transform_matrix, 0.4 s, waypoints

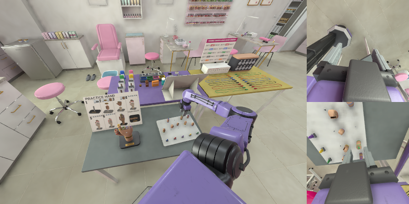R 359 -619 105, 0 0 -100, 88 -48 0, 36. L 298 439 370, 0 0 -100, 99 12 0, 94. Head -42 45. Camera 111 -55 800, 53 -47 -71, -67 -74 0
right matrix: 0.483 0.876 -0.001 0.359 0.876 -0.483 0.001 -0.619 0.000 -0.002 -1.000 0.105; gripper: 0.036
left matrix: -0.119 0.993 -0.003 0.298 0.993 0.119 -0.002 0.439 -0.002 -0.003 -1.000 0.370; gripper: 0.094
head: -0.733 0.785

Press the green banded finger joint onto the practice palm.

right matrix: 0.478 0.878 0.003 0.356 0.878 -0.478 -0.004 -0.626 -0.002 0.004 -1.000 0.092
left matrix: -0.118 0.993 -0.003 0.298 0.993 0.118 -0.002 0.440 -0.002 -0.003 -1.000 0.370
